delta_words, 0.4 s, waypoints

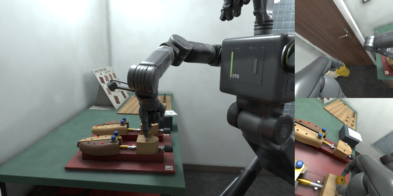R 3 256 622, 0 100 0, 25 0 97, 10, tips 16 29 124, 16 64 125, 7 45 62, -10 42 56, -22 42 51. L 217 -84 463, 0 100 0, 88 0 48, 96, tips 15 12 123, 21 -106 124, 4 -106 125, -13 -107 122, -28 -104 102. Base. Camera 361, 0 22 98, 100 0 0

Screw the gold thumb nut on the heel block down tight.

R left 2 up 1 tipaway 0 close 1t500500500i500501500m500500500r500500500l500500500 L right 0 B500500500
